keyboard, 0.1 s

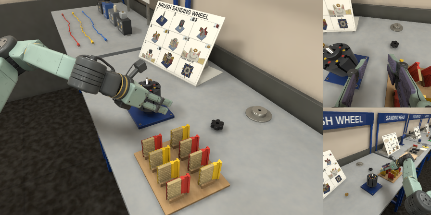R -19 406 575, 61 64 47, 61 1 -79, 49. Base. Camera 1396, -1 60 80, 100 2 0

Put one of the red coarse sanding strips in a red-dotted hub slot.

> d12 f2 s20 e2 x21
